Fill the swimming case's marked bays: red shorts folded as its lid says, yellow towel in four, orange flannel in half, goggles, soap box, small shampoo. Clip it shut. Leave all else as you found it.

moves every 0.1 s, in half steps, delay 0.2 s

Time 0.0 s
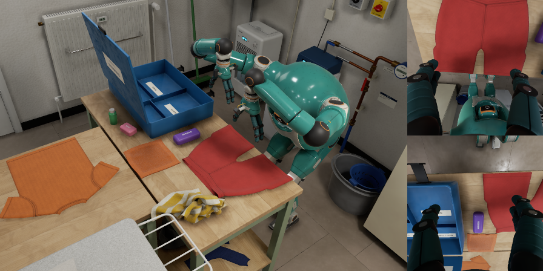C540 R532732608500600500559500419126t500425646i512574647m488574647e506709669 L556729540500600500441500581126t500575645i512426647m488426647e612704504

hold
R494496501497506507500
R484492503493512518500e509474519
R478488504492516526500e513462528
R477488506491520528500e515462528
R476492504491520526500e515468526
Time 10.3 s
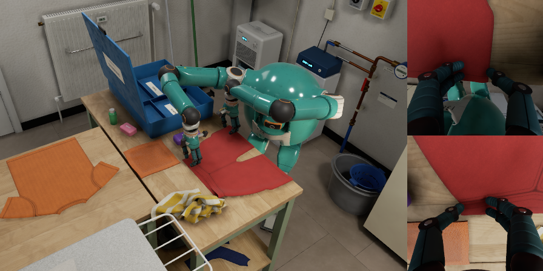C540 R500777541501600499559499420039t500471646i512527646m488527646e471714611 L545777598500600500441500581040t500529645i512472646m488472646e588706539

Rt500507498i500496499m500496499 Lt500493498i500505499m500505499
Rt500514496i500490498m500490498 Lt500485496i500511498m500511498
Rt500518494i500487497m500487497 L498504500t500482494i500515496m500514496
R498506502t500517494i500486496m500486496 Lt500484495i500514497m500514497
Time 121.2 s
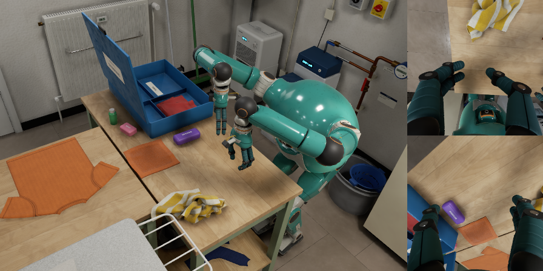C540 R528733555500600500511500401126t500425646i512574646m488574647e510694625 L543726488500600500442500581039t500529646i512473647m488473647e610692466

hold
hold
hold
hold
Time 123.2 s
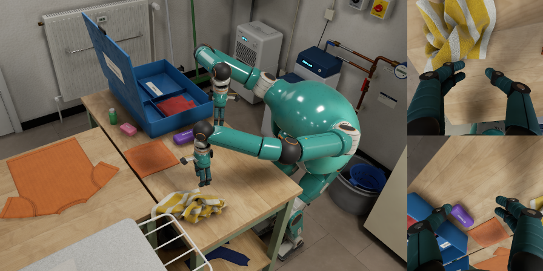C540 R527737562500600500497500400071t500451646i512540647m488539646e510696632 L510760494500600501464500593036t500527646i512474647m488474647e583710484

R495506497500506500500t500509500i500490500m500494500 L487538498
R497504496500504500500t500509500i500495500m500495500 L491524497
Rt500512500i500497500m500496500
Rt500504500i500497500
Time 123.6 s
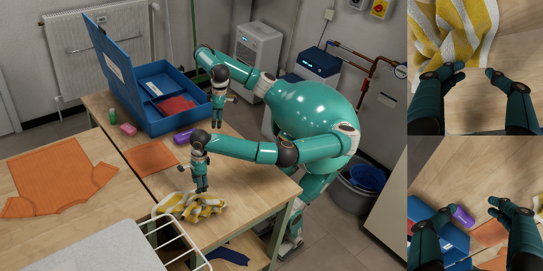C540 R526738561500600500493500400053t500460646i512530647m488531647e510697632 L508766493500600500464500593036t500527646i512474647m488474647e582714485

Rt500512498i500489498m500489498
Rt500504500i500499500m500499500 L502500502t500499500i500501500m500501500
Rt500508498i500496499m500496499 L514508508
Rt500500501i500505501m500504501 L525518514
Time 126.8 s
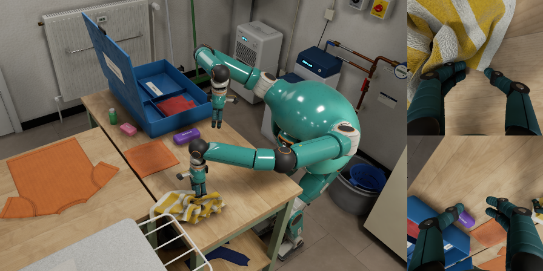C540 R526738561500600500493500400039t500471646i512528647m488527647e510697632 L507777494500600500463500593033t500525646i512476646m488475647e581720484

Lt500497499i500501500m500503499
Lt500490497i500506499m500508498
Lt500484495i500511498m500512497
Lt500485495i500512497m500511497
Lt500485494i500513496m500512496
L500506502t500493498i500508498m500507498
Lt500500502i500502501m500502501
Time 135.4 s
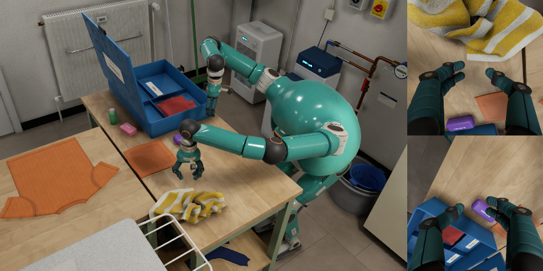C540 R522738582500600500476500403039t500471646i512528647m488527647e519697654 L499759500500600500402500479037t500528645i512473647m488473647e571709484

L490542488
L492540491500502500500
L497538494
L500534498
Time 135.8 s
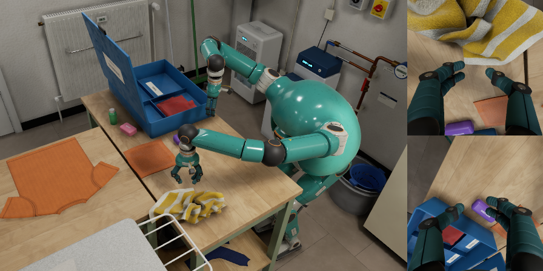C540 R522738582500600500476500403039t500471646i512528647m488527647e519697654 L497766498500600500402500480037t500528645i512473647m488473647e570713484

L500534500
L498530502
L498520502
hold
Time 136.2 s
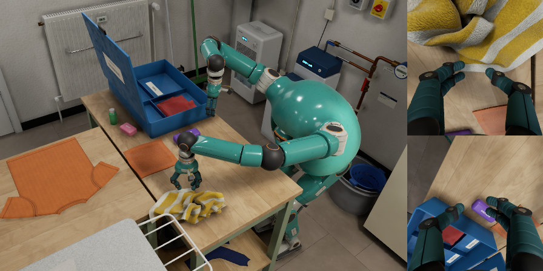C540 R522738582500600500476500403039t500471646i512528647m488527647e519697654 L497774498500600500402500480037t500528645i512473647m488473647e570717483

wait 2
L500500500
L500504500
L500508500
L500508500
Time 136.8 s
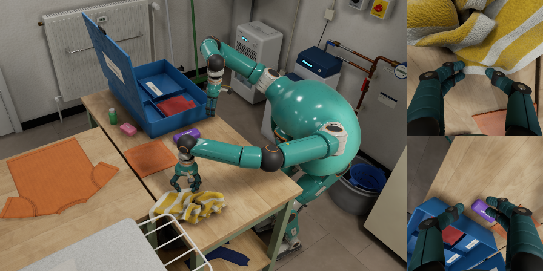C540 R522738582500600500476500403039t500471646i512528647m488527647e519697654 L497775498500600500402500480037t500528645i512473647m488473647e570717483

L500508500
L500508500
L500510500
hold
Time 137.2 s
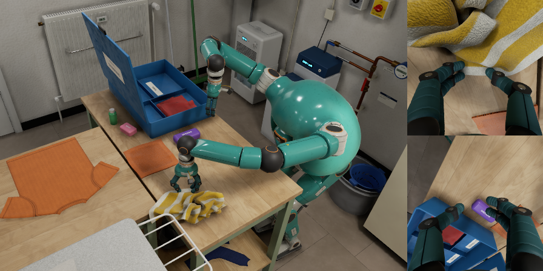C540 R522738582500600500476500403039t500471646i512528647m488527647e519697654 L497777498500600500402500480037t500528645i512473646m488473647e570718483

hold
hold
Lt500500501
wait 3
Lt500498500i500502500m500503500
Lt500493498i500504499m500505499
L500508500t500487496i500509498m500509498
Lt500484495i500512497m500511497
Lt500486495i500512497m500511497
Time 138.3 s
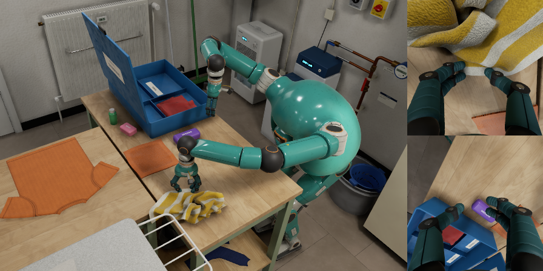C540 R522738582500600500476500403039t500471646i512528647m488527647e519697654 L497777498500600500402500480027t500521644i512477645m488478645e570718483

L500506500t500491497i500509498m500508498
L500506500t500498501i500503501m500503501
L500506500t500502503i500500502m500500502
Lt500504503i500498502m500498502
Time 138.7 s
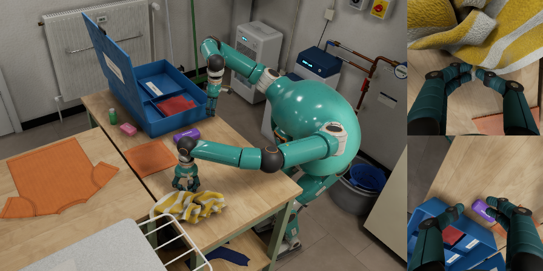C540 R522738582500600500476500403039t500471646i512528647m488527647e519697654 L497777498500600500402500480005t500509641i512488643m488488644e570718482

L500508498i500498502
Lt500503502
Lt500505502i500497502m500497502
Lt500507503i500495502m500495502
Lt500509503i500493502m500493502
Lt500509502i500493502m500493502
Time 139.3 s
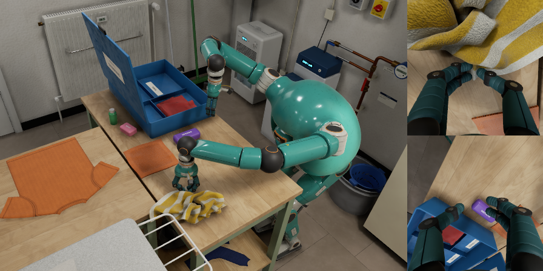C540 R523738582500600500476500403039t500471646i512528647m488527647e519697654 L497777498500600500402500480008t500512643i512487645m488487645e570718483

L502510500t500509502i500492502m500493502
L502510500t500504502i500496502m500496502
Lt500498500i500500501m500501500
Lt500491498i500505499m500505499
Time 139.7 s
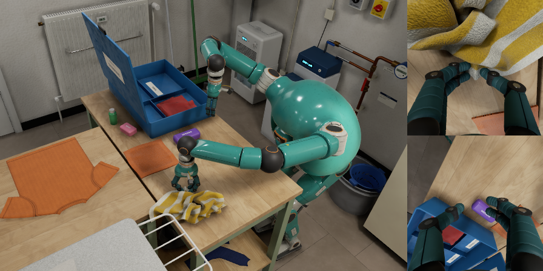C540 R523738582500600500476500403039t500471646i512528647m488527647e519697654 L497777498500600500402500480018t500518644i512484645m488483645e570718482

L500508500t500486495i500509497m500509497
Lt500487495i500510497m500510497
Lt500489495i500510497m500510497
L502506500t500493497i500506498m500506498
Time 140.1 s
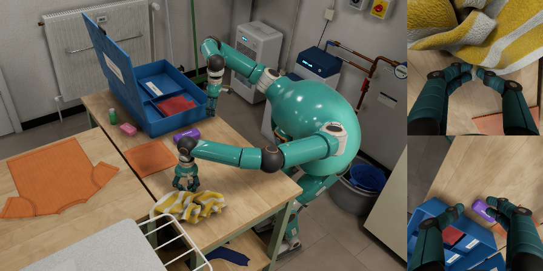C540 R522738582500600500476500403039t500471646i512528647m488527647e519697654 L497777498500600500402500480002t500508642i512490644m488489644e570718483

L502508500t500495499i500504500m500504500
Lt500497500i500502500m500502500
Lt500499501i500500501m500500501
L500510498t500498500i500501500m500501500
Lt500496499i500503500m500503500
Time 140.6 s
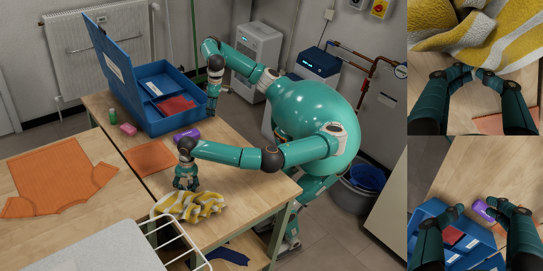C540 R523738582500600500476500403039t500471646i512528647m488527647e519697654 L497777498500600500402500480002t500508643i512490644m488490645e570718482

Lt500493498i500506499m500506499
L502508500t500487494i500511496m500511496
Lt500481489i500516493m500516493
Lt500475485i500520490m500520490
Lt500475484i500521490m500520490
Lt500475484m500520490
hold
L500510498
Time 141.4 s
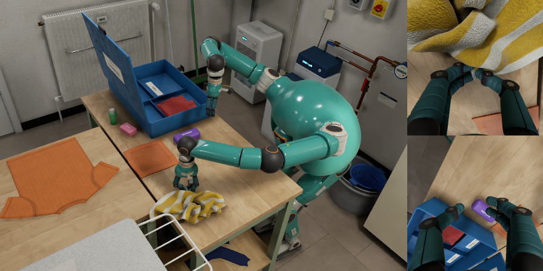C540 R522738582500600500476500403039t500471646i512528647m488527647e519697654 L497777498500600500402500480000t500507643i512492644m488492644e570718482

Lt500475484
hold
hold
L514486508500504500500
L525472516502508500500
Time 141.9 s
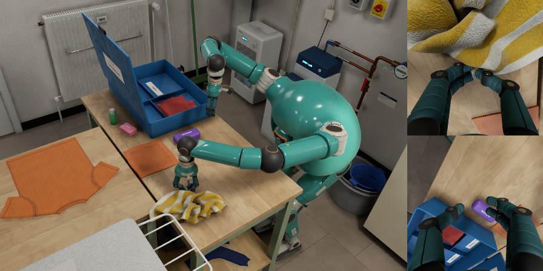C540 R523738582500600500476500403039t500471646i512528647m488527647e519697654 L497777498500600500402500480000t500507643i512492644m488492644e570718482

L532462519502508500500
L533462516500508500500
L539470515500514500500i500521489
L546480516500522498500
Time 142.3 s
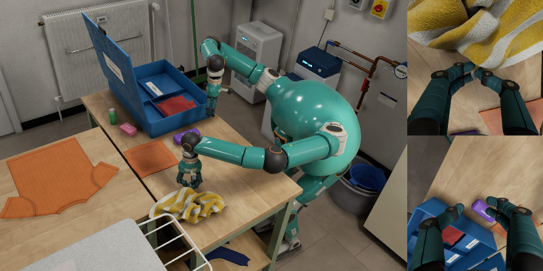C540 R522738582500600500476500403039t500471646i512528647m488527647e519697654 L502771501500600500401500485000t500507643i512492645m488493644e574714478

L550484515502526498500
L549484513502526500500
L549486511500524500500
L549486513500524500500
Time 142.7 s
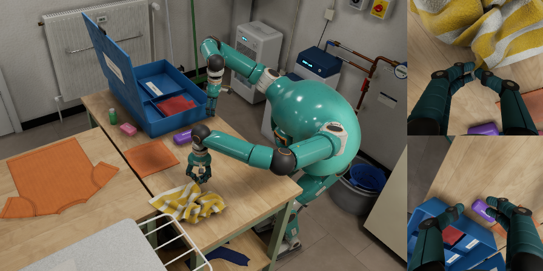C540 R522738582500600500476500403039t500471646i512528647m488527647e519697654 L513766504500600501400500503000t500507643i512492645m488493644e580711471

L550484515502526498500
L550484515502526498500
L549486513500526500500
L551488513500526500500
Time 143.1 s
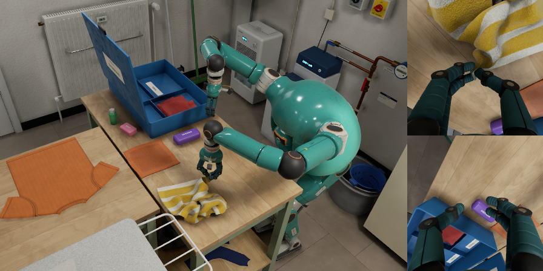C540 R522738582500600500476500403039t500471646i512528647m488527647e519697654 L522763507500600501402500520000t500507643i512492645m488493644e586709466

L553496511500528498500
L553504511500530498500e527494481
L553510511500532500500m500519490
L551510511500532500500
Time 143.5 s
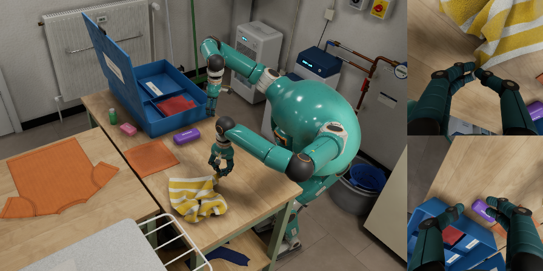C540 R522738582500600500476500403039t500471646i512528647m488527647e519697654 L534762510500600500408500539000t500507643i512492645m488493644e592707461

L551510513502532498500
L551508513502532498500
L551508511500534500500
L550508509500532500500
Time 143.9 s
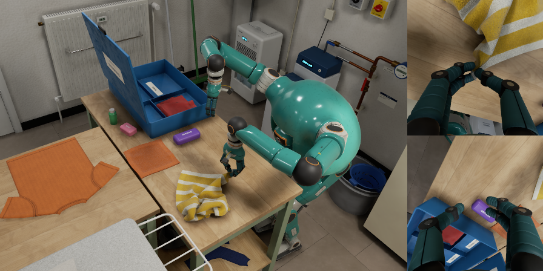C540 R522738582500600500476500403039t500471646i512528647m488527647e519697654 L546764513500600500422500563000t500506643i512492645m488493644e597708458

L549508511500532500500
L545508510500530498500
L528504507500518498500
hold
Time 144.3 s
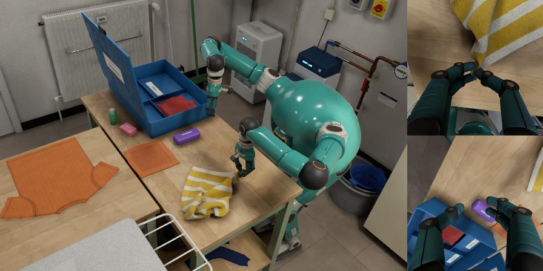C540 R522738582500600500476500403039t500471646i512528647m488527647e519697654 L555766515500600500437500578000t500506643i512492645m488493644e601709455

L500500500502502500500
hold
hold
hold
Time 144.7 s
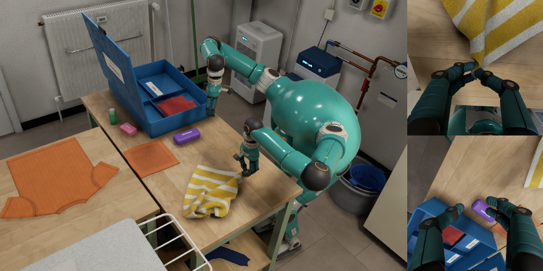C540 R522738582500600500476500403039t500471646i512528647m488527647e519697654 L558766515500600501442500581000t500506643i512492645m488493644e602709455

R495512470 L500502500500492500500e504492499
R487524441500502500500i500499500 L502506500500486500500
R487530427 L502506498500484500500
R489528427 L502508498500484500500
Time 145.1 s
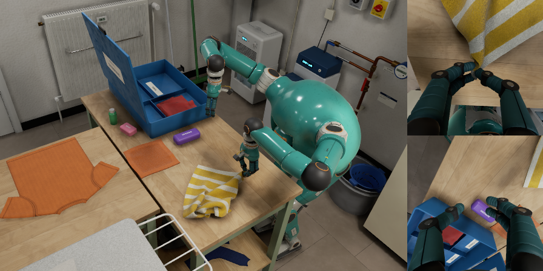C540 R522740578500600500476500403039t500471646i512528647m488527647e517697649 L558766515500600501439499579000t500506643i512492645m488493644e602708455

R489526429498502500500 L502506500500482500500
R487528429t500501500 L502506500500482500500
R487530429 L502506500500484500500
R487532429500502500500e496510436 L502508500500484500500
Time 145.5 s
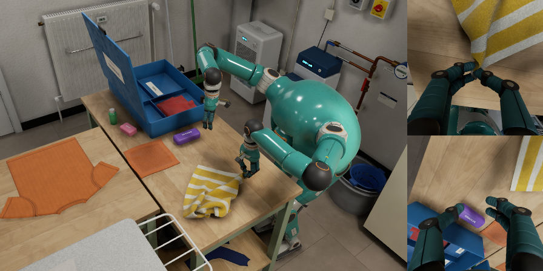C540 R519746562500600500474500403039t500471646i512527647m488527647e514700634 L558768515500600501429500571000t500506643i512492645m488493644e602708454

R487534431e500508435 L502508500500484500500
R486534431498502502500m500499500 L502506500500484500500
R485534430 L500504500500484500500
R485532428 L500504500500482500500
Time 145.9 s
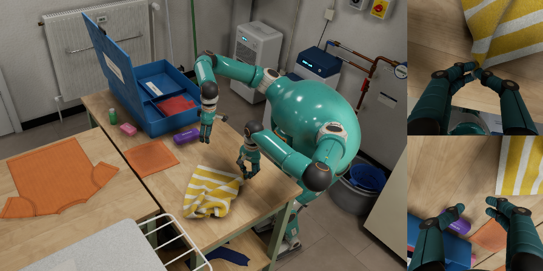C540 R516753547500600501473501404038t500472646i512527647m488527647e513702619 L559769515500600501421500562000t500506643i512493645m488493644e602709454

R485532430498502500500 L500506500500482500500
R485530438 L502506500500484500500
R487530460 L502508500500486500500
R491530483 L504510497500488500500
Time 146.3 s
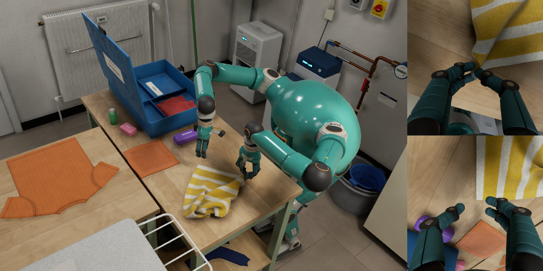C540 R512761530500600500472500404037t500472646i512527647m488526647e515707605 L559770515500600500413500550000t500506643i512493644m488493644e602709454

R495530495 L504510497500488500500
R500530498 L502512500500488500500
R499532496 L500514500500488500500m500519490
R497532496e499508494 L500514502500488500500
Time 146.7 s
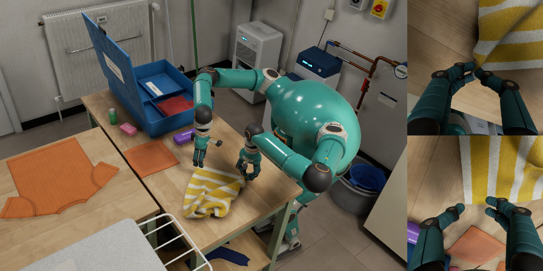C540 R511766528500600500472500404037t500472646i512527647m488526647e515711603 L559772515500600500409500542000t500506643i512493644m488493644e603710454

R497530496 L502514502500490500500
R499526496 L502514500500490500500
R502520498
L500504500
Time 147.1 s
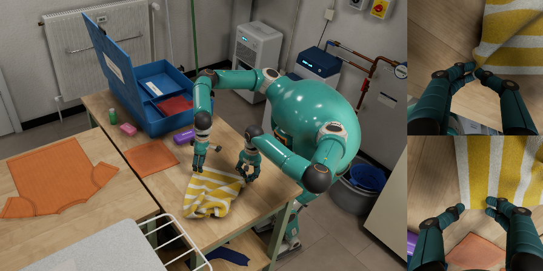C540 R511773527500600500472500404037t500472646i512527647m488526647e515713602 L560775515500600500406500535000t500506642i512493644m488493644e602711454

hold
hold
hold
R498502500 L500502500
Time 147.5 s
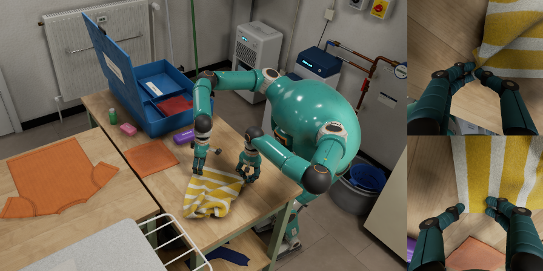C540 R511774527500600499472499404037t500472646i512527647m488526647e515714602 L560776515500600500406500533000t500506642i512493644m488493644e602711454

R498504500 L500504500
R500506500
R500506500
R500506500 L500504500
R500506498
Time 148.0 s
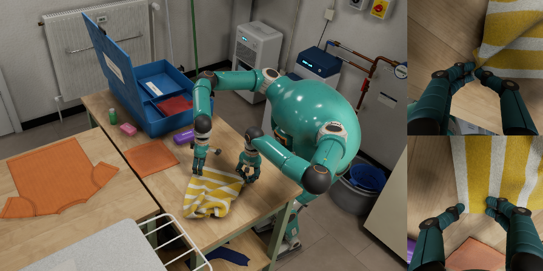C540 R511776527500600499472499404037t500472646i512527647m488526647e515714602 L560776515500600500406500533000t500506642i512493644m488493644e602711454

R500506498
R500506500
R500508500m500501500 L500504498
hold
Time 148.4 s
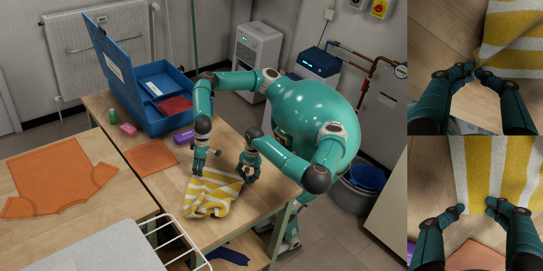C540 R511776527500600499472499404037t500472646i512527647m488526646e515715602 L560776515500600500406500533000t500506642i512493644m488493644e602711454

R500506500
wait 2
Lt500478486i500518491m500517491
L502504498t500489494i500509496m500508496
R500504500m500502501 L504504497t500505501i500496501m500495501
L506502497t500510503i500491502m500491502
L506502497t500514503i500488502m500489502
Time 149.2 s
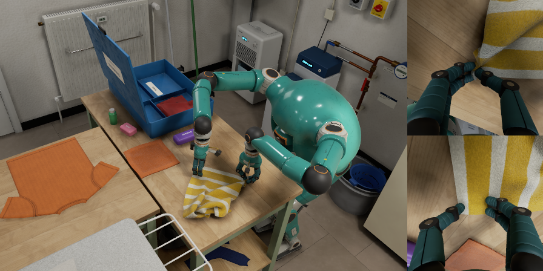C540 R511776527500600499472499404037t500472646i512527647m488526646e515715602 L560777515500600500406500533000t500508643i512492645m488491645e603712453

L506502497t500514503m500491501
R500506500 L506504497t500515503i500493501m500494501
L506504499t500513502i500497500m500497500
L504504499t500514502i500497500m500496500
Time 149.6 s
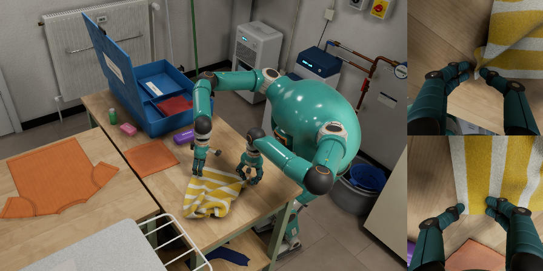C540 R511776527500600499472499404037t500472646i512527647m488526647e515715602 L562777514500600501406500533023t500520645i512480647m488480647e604711453

L504504497t500512502m500497500
R500504500 L504504497t500512501i500496500m500496500
L504506497
L504504497t500510501i500495500m500496500
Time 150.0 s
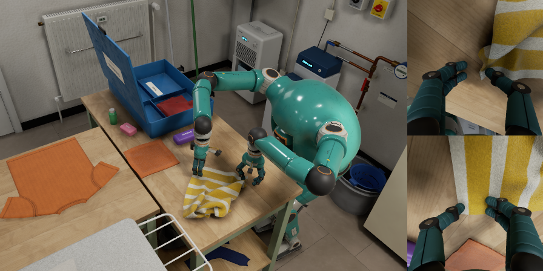C540 R511776527500600499472499404037t500472646i512527647m488526647e515715602 L563776514499600501406499533037t500530645i512476647m488476647e605711452

R500506500 L506504497t500508501
Rm500502500 Lt500506501
L502504498t500503501
Lt500501501m500499500
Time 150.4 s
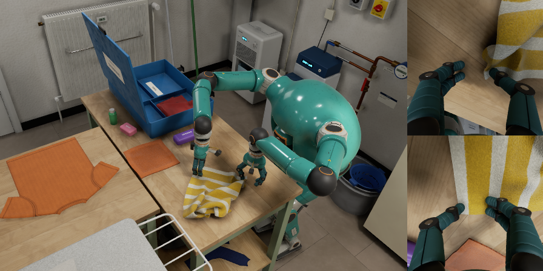C540 R511776527500600499472499404037t500472646i512527647m488527646e515715602 L564776513499600501406499533046t500535646i512472647m488473647e606711452

Lt500500501
Lt500499501
Rm500502501 Lt500498500
Lt500497500
L498496498500502498500t500496500
L498488498500504498500t500496500
L498482500500506498500t500496500
L498478500498506498500
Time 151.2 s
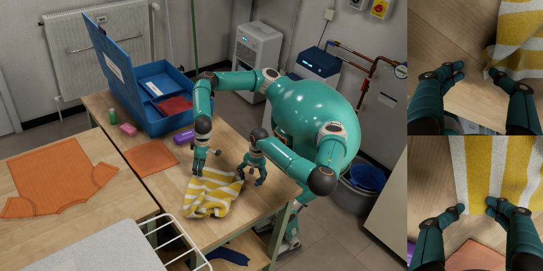C540 R511776527500600499472499404037t500472646i512527647m488527647e515715602 L563775513500600501406499534043t500532646i512472647m488472647e606711452

L496476501498506498500
Rt500501499 L496476499500508498500
L496478499500516498500
L497484496500526500500
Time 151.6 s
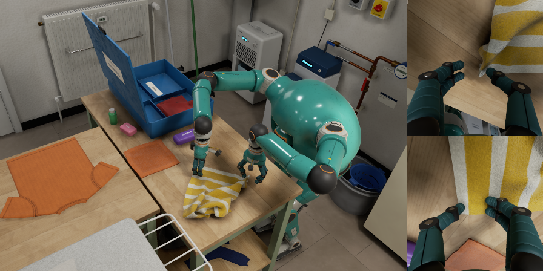C540 R511776527500600499472499404037t500472645i512527647m488527647e515715602 L563770513501600500408501539040t500529646i512472647m488472647e606709453

L498492498500534500500
Rt500500501 L498494498500538500500
L498494498500540500500
L498490498500540500500
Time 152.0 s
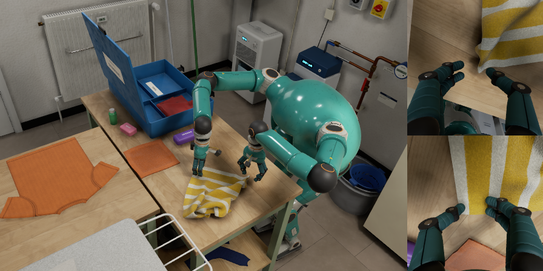C540 R511776527500600499472499404036t500473645i512527647m488527647e515715602 L563768513501600500420501559040t500529646i512472647m488472647e606709453

L498490498500538500500e500494502
Rt500499500 L498490500500538500500e498496502
L498492498500538500500e500500500
L498494498502538498500
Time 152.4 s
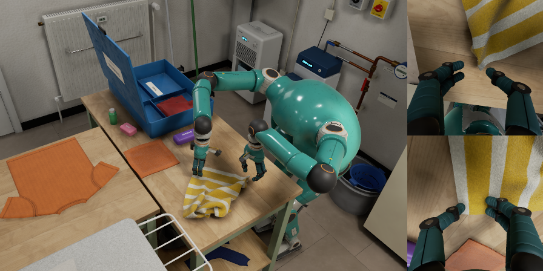C540 R511776527500600499472499404036t500473645i512527647m488527647e515715602 L562765513501600499440501580040t500529646i512472647m488472647e606708453

L498492498502538498500
L498492498500538500500
L498492498500538500500
L498494498500538500500e500494502
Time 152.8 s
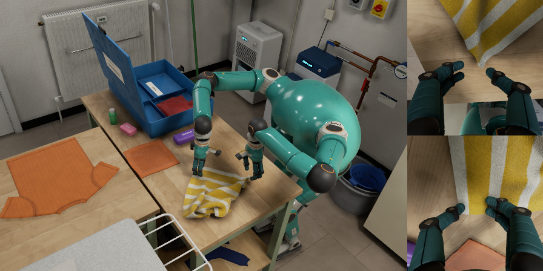C540 R511776527500600499472499404037t500473645i512527647m488527647e515715602 L562764513501600500462501593040t500529646i512472647m488472647e605709453

L498494498500538500500
L498492498500538500500
L497492496502538500500
Rt500498501m500503500 L497492496502538500500
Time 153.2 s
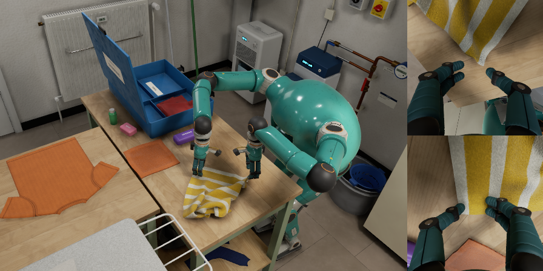C540 R511776527500600499472499404037t500473645i512527647m488527647e515715602 L561762512501600499490501599040t500529646i512472647m488472647e605708453

L500492498500538500500
L500492498500540500500
Rm500502501 L498494498500530500500
L498498498500514500500
